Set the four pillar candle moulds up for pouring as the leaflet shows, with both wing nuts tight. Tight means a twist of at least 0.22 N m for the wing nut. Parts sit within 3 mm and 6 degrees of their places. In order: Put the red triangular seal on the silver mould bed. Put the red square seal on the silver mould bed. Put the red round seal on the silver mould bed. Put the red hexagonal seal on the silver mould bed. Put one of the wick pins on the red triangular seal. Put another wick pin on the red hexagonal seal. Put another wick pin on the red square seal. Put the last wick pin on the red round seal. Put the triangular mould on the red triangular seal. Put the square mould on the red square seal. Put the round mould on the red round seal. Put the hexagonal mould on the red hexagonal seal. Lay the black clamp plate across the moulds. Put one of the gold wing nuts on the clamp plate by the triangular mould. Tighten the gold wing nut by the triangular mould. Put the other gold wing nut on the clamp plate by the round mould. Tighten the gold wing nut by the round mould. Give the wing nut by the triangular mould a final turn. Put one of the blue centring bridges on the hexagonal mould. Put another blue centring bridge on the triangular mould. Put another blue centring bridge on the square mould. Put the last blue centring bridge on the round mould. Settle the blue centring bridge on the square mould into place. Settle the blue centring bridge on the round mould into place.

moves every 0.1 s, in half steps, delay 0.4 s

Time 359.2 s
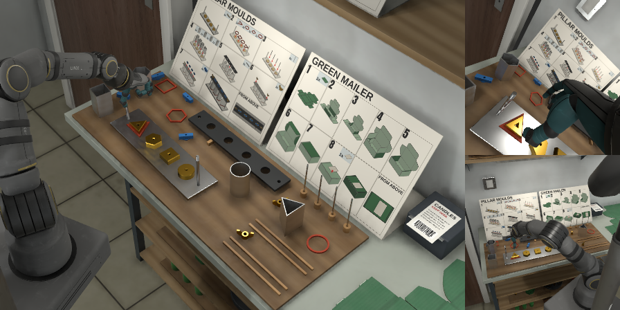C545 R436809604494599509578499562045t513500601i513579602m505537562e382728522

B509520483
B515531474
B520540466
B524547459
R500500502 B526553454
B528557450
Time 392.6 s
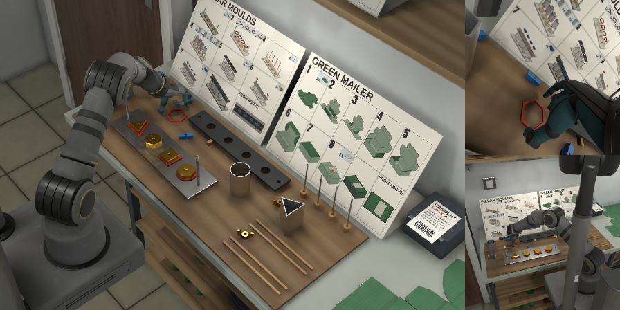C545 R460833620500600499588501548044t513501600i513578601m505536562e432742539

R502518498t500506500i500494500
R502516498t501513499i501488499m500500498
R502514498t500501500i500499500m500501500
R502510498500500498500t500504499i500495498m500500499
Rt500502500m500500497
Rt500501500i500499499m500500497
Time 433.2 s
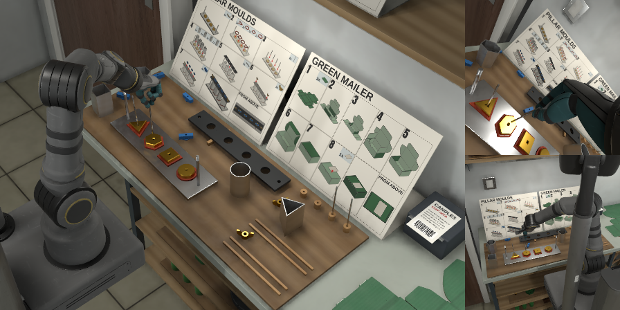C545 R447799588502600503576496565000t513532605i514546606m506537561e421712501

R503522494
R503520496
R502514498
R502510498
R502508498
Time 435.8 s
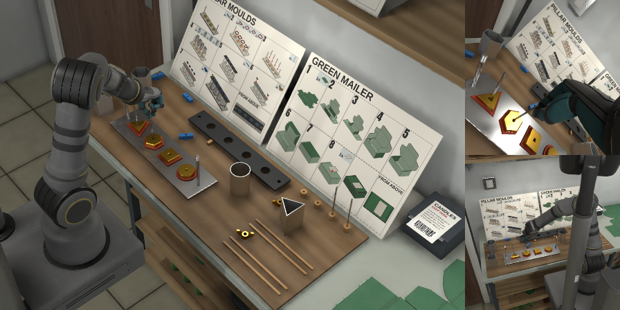C545 R447808587502600503576496565000t513533604i514544606m506537561e425714504

hold
hold
hold
R502496500
R502492500
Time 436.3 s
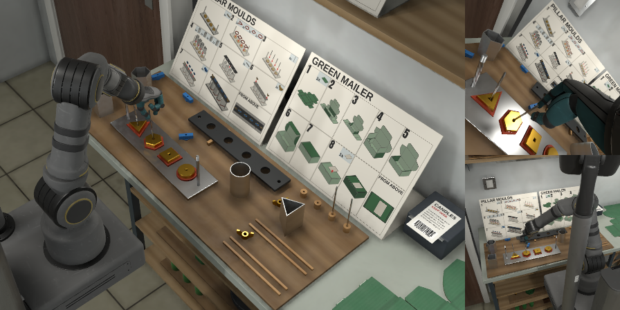C545 R447808587502600503576496565006t513526604i513552605m506537563e425714504

R502482500
R502474498
R502466498
R504460499
R519452493500502500500
R541446486500504500500
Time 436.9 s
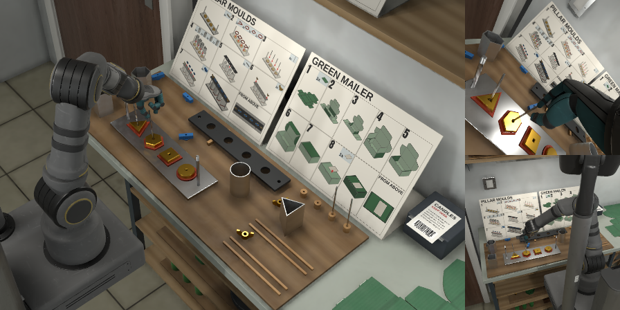C545 R447806587502600503576496565006t513526604i513553605m506537563e424713503

R573452476498506502500
R601462466498508502500
R623478457500512502500
R634490449500514500500
R639498444500516500500
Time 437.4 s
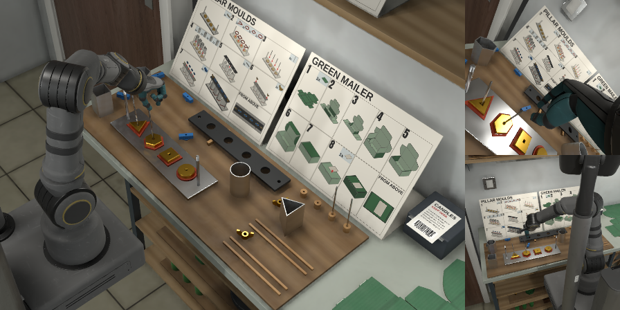C545 R452797586502600503577496564006t513526604i513553605m506537563e420712499

R640502440498516500500
R640502440498518500500
R638504438498520500500
R636502435500520500500
R635504431500520500500
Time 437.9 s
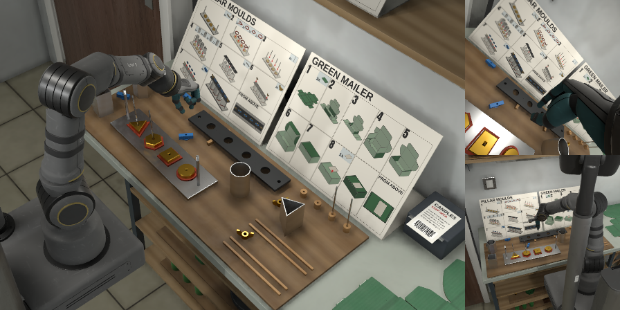C545 R477794576502600502582497557006t513526604i513553605m506537563e423712497

R635504429500520500500
R634504427500520502500
R632504424498520502500e567526485
R630504422498520502500
R628504422498520500500
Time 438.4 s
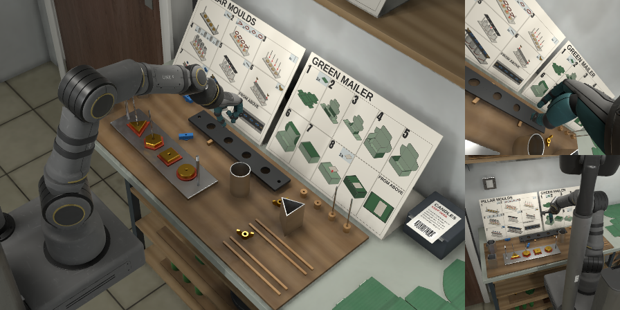C545 R503795564501600502589498546006t513526604i513553605m506537563e433714496

R629504420500520500500
R627504418500520500500
R625504415500518500500
R624504413500518500500
R620506410500516500500
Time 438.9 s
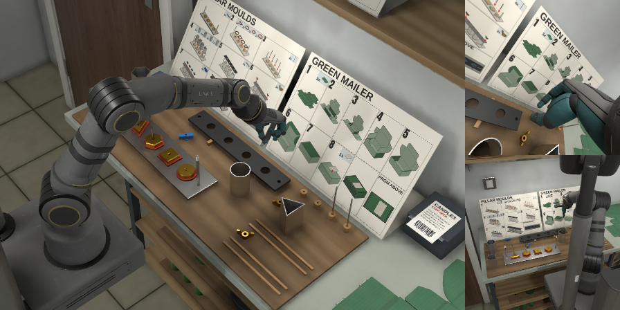C545 R528796549500600500594500533006t513526604i513553605m506537563e447720493

R611516415500514500500
R600528423498512498500
R577538438
R554542456498506498500
R533532473
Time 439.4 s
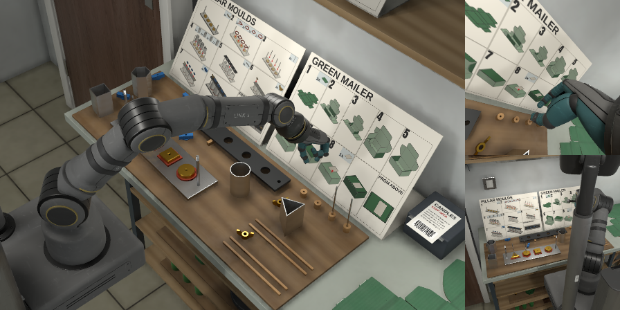C545 R552797532499600500598501522006t513526604i513553605m506537563e460730490

R516518486500502500500
hold
hold
hold
hold
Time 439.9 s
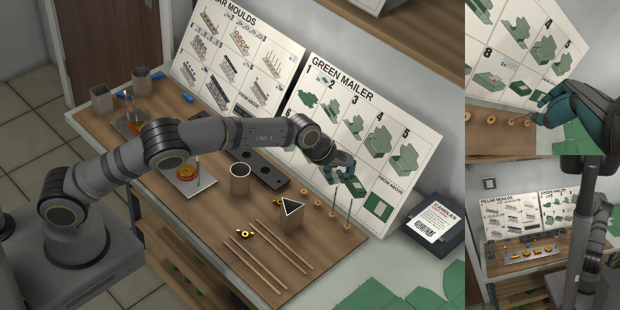C545 R563804524500600500598501518006t513526604i513553605m506537563e467739489

hold
hold
R498498502
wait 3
R500500500
hold
hold
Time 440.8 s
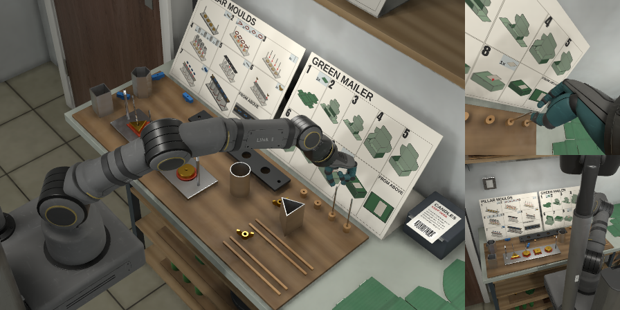C545 R563804524499600500598501518006t513526604i513553605m506537563e467739489

R500508502500500498500t500502500i500498500e501504492
R500518502t500507498i501493498m500500498e503506492
R500526502t500502499i500497499m500500499e505508495
R500530502t500499500i500502500e502506500
R500528502t500497501m500500501
R500522500
R500514500
hold
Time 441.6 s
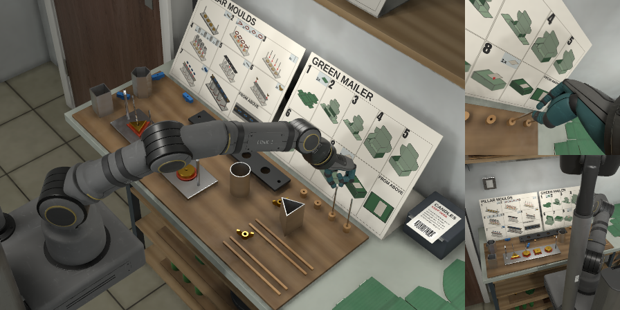C545 R563807524500600500598500518001t513529603i513549604m506537562e468740488

hold
hold
hold
Rt500504500i500497500
hold
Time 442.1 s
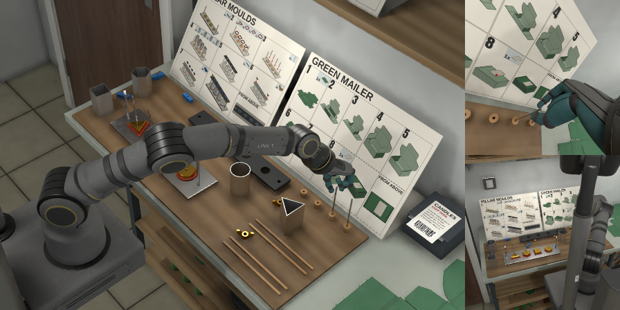C545 R563810524500600500598500518005t513527604i513552605m506537562e468741488

Rt500504500i500496500
Rt500504500i501496500
Rt500504500
Rt500504500i501496500
Rt500501500i500499500
Rm500500499
hold
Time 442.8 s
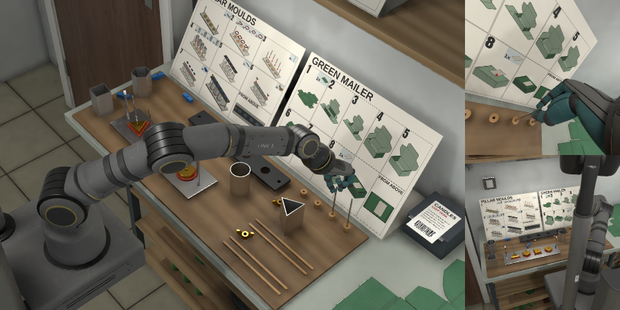C545 R563810524500600500598500518000t513532604i514548605m506537562e468741488

Rt500502499i500498499
Rm500500499
R500496500
R500490500
R500482500
R500468500
R500450500
R500442500
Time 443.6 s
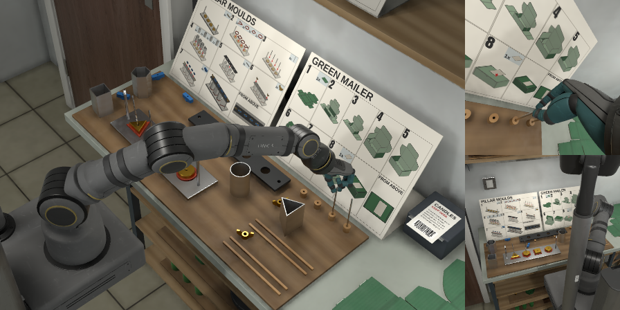C545 R563810524500600500598500518000t513533604i514547605m506537561e468741488

R500450500
R500466500502498500500
R500480500
hold
R500496500500500500500
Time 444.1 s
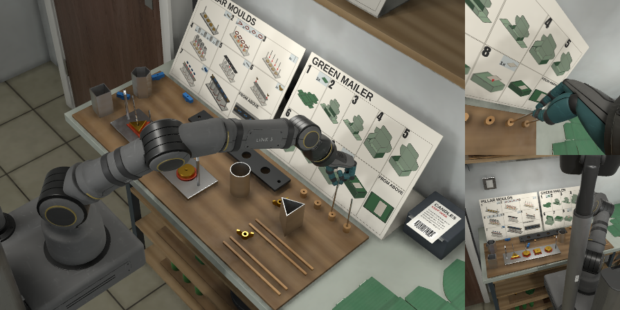C545 R563802524500600500598500518000t513533604i514547605m506537561e466738488

hold
hold
R482496513
R463492526
R438484546
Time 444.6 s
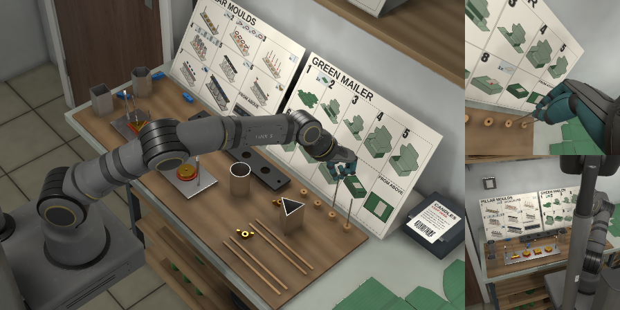C545 R563799524500600501598500519000t513533604i514547605m506537561e466738488

R417480559
R400476569
R389474573500500500500
R382474574
R378474573500500500500
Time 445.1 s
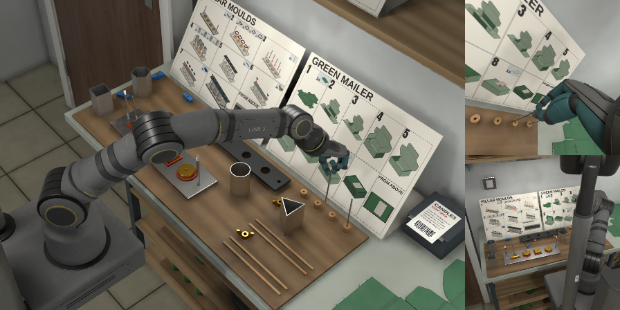C545 R555798530501600500598499519000t513533604i514547605m506537561e461732490

R377474571
R375474569500500500500e423458512
R376472565
R374476562500500500500
R372484562
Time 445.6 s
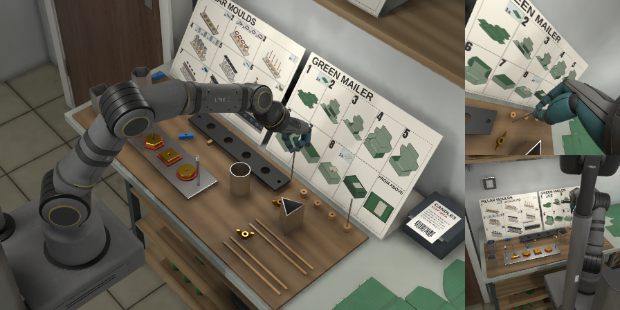C545 R533793544501600501598498519000t513533604i514547605m506537561e446720495

R371498560500500500500
R369508557
R368516553
R368520549500500500500
R367522547
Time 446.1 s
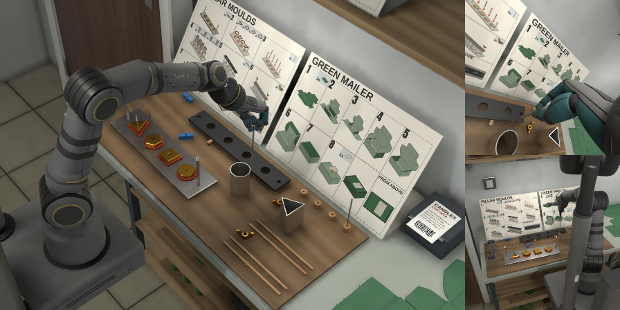C545 R508789557502600501598498519000t513533604i514547605m506537561e431714496

R367522545
R368522541500500500500
R374524536
R388526530
R409526524
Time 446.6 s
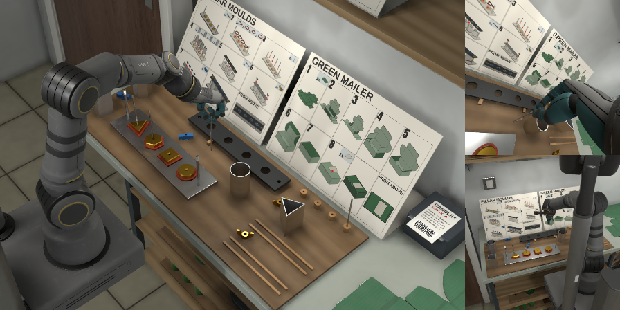C545 R482793567503600501598497519000t513533604i514547605m506537561e422712497

R432526517500500500500
R458518511
hold
hold
hold
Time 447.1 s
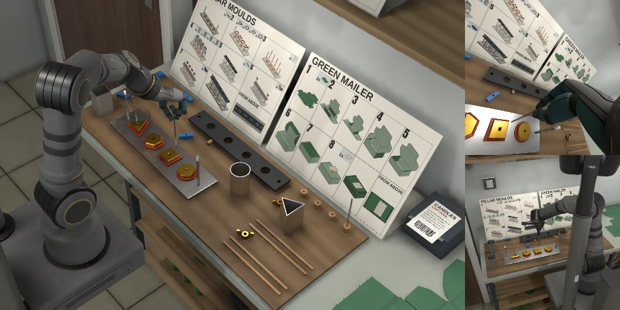C545 R461798573503600501598497518000t513533604i514547605m506537561e420712499

hold
hold
hold
R504498499
hold
